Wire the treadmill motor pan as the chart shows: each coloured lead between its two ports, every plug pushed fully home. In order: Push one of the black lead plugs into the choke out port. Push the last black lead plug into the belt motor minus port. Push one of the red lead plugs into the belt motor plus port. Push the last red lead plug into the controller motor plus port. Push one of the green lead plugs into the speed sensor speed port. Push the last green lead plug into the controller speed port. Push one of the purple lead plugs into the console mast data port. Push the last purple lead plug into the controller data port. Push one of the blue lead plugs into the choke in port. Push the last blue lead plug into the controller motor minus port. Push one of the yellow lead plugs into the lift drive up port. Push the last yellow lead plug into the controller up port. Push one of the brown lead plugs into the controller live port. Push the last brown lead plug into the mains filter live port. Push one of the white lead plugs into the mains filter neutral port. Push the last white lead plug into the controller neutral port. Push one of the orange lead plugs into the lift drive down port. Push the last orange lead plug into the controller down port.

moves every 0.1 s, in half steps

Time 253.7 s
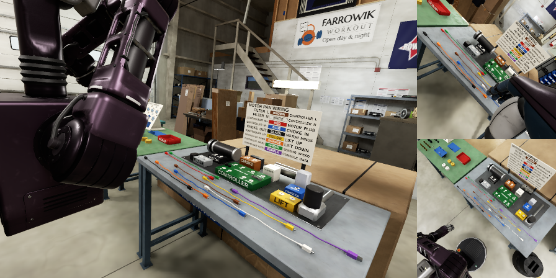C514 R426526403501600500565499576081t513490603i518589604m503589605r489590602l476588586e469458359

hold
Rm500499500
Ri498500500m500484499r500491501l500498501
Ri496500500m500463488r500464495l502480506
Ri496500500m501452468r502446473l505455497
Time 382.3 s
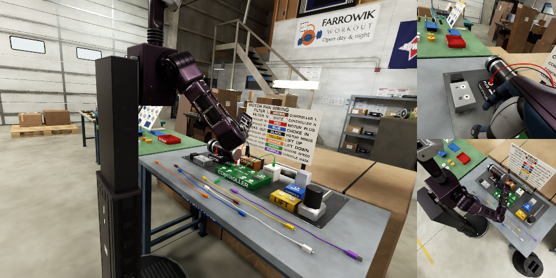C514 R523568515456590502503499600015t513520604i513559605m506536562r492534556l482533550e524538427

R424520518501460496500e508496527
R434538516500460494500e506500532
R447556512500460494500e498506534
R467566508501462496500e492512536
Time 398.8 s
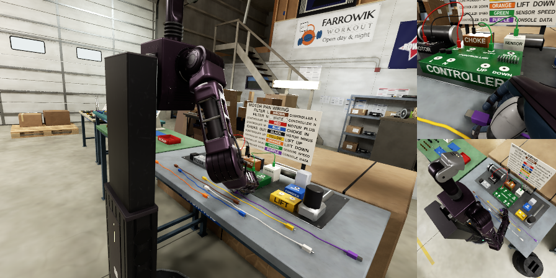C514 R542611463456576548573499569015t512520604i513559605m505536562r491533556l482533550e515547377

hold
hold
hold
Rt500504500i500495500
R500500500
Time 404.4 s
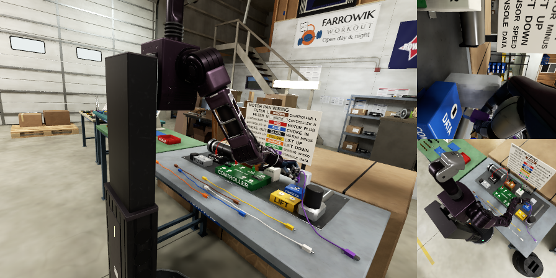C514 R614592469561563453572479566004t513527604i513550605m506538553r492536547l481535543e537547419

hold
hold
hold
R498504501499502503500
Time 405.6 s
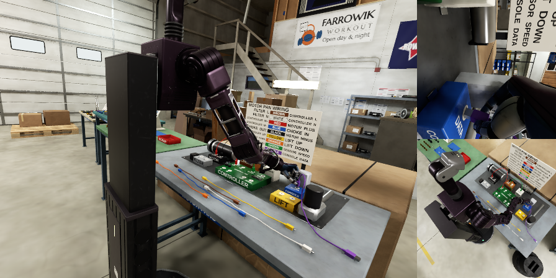C514 R615597469557564449575484564004t513527604i513550605m506538553r492536547l481535543e537545425

R498506501
hold
R497504499t503512497i502489497
hold
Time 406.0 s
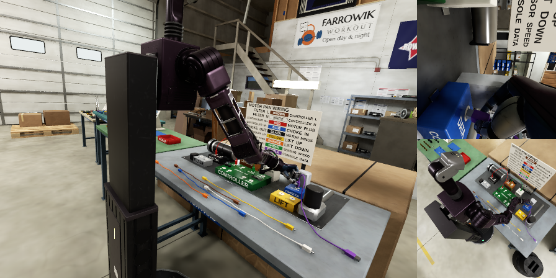C514 R615597469557564449575484564004t512527604i513550605m506538553r492536547l481535543e537545425

hold
hold
hold
hold
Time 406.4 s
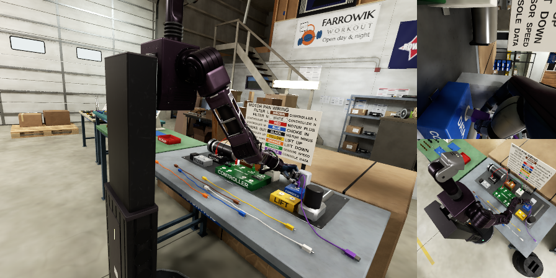C514 R615597469557564449575484564004t512528604i513550606m506538553r492536547l481535543e537545425

hold
hold
hold
hold
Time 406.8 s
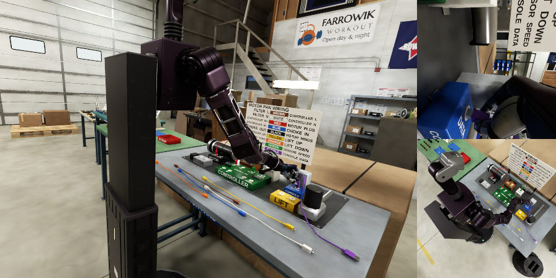C514 R615597469557564449575484564004t512528604i513550606m506538553r492536547l481535543e537545425

hold
hold
hold
R498504501
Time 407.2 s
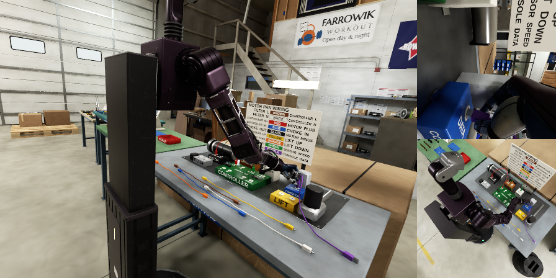C514 R615597469557564449575484564004t512528604i513550606m506538553r492536547l481535543e537545425

R499506503
R499506504
R499506503
R499506503
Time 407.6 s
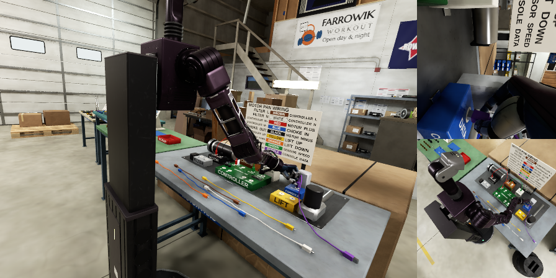C514 R615598469557564449575484564004t512528604i513550606m506538553r492536547l481535543e537545426

Rt504511496
hold
R500504500
hold
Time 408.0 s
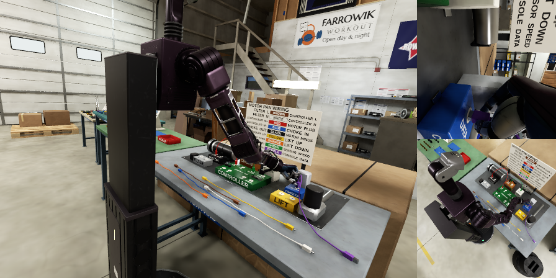C514 R615598470557564449575484564004t512528604i513550606m506538553r492536547l481535543e537545427

hold
R500508500t505513496i502485495
R498510501t506520492i504478490
R498512501t506522491
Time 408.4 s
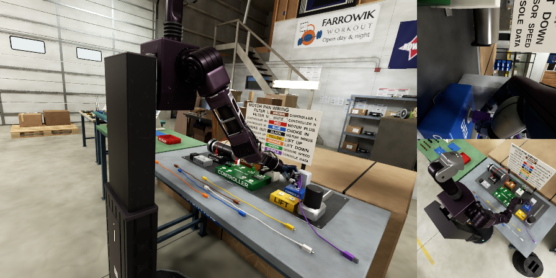C514 R615599470557564449575484564004t512528604i513550606m506538552r492536547l481535543e537545427

R499514498t507523491i505477490
R499516498
R499518498
R499518496
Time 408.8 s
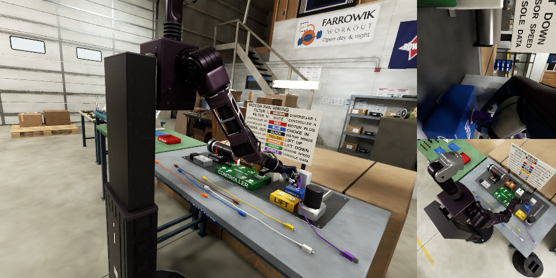C514 R615600470558564449575483564003t511529604i513550606m506538552r492536547l481535543e537545428

R501518496
hold
hold
hold
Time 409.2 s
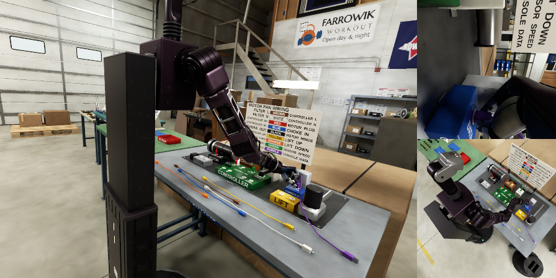C514 R615600470558564449575483564002t510530603i513551606m506538552r492536547l481535543e537545429

R498512494503500497500t505511497i502487496
R494508494506500494500t500501500i500500501
R486500502t500498500i500502500
R479484515t501495500i500502499
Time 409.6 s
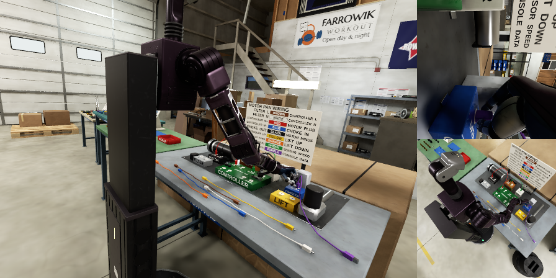C514 R614601470560564451574479564005t510529603i512555607m506538552r492536547l481535543e536546427

R467450527t501490500i500505498m500500502r500500501l500500501
R454418533t501492501i500505498m500497504r500498505l501498503e493508477
R460398527495502504500t502495501i500504499m500500505r500499504l501498505e504500480
R472390517488502510500i500501500m500500505l500499503e505498496
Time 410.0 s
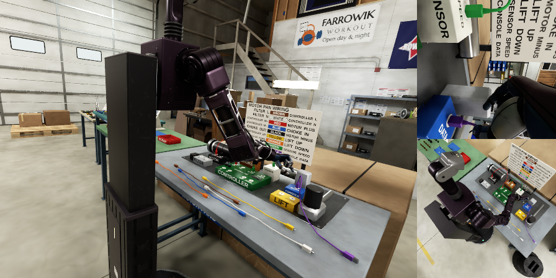C514 R606584476558564450575482564015t512521604i512560605m506536557r492534551l482534546e535547423

R487386498483504518500t501499500i500499500m500500505r500500502l500500501e497502509
R494392475480504523500m500500505l500500501e488506514
R497424438484504517500i500499500m500499503r500500502e474516496
R499458408490502507500m499500502e457526469
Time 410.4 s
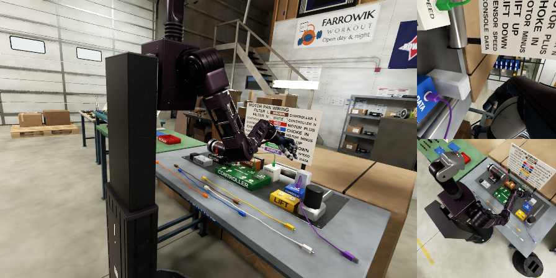C514 R605566468549565442577498563015t512520604i513559605m506536562r492534553l482534547e532549424

R500486387494504502500r500500502l500500501e444530455
R502498378l500500501e443528446
R502504380497504499500r500500502l500500501e447522443
R503506384l500500501e452516446
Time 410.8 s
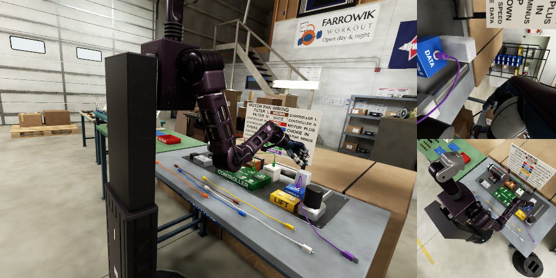C514 R606566443548565440578500562015t512520604i513559605m505536562r492534555l482533549e521554413

R506506385499504498500r500500501l501499502e460510445
R507506382e473502433
R507506381497504499500e481494420
R507506382498504501500
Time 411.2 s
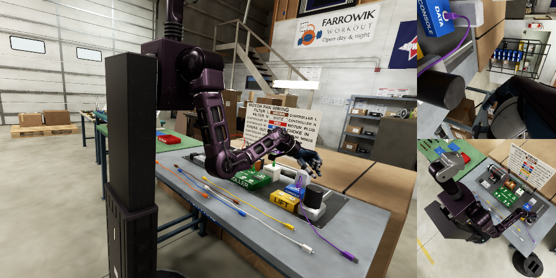C514 R607567419547564439580500560015t512520604i513559605m505536562r492534555l483532550e515555399

R507506382500504500500
R507506382
R507514387500502500500
R507528395500504500500
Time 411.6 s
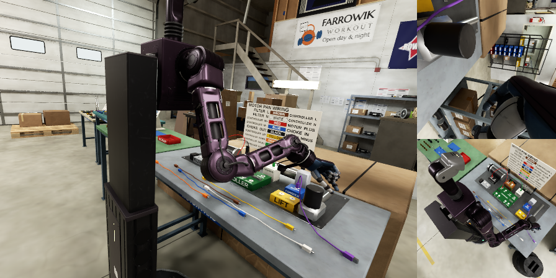C514 R609570395545565439581500559015t512520604i513559605m505536562r492534555l483532550e511550383

R505560415
R501588443
R498594473497502499500
R498580492
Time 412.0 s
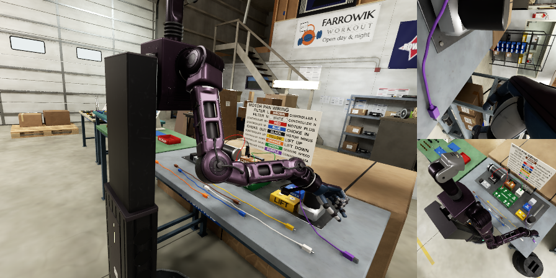C514 R609586384545564437582499557015t512520604i513559605m505536562r492534555l483532550e508550380

R499548503
R499518504
hold
hold
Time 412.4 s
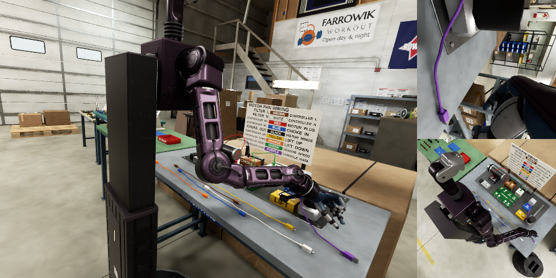C514 R609590384545564437582499557015t512520604i513559605m505536562r492534555l483532550e507551383

hold
hold
hold
R501498502
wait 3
R508524491500502500500
R517552482
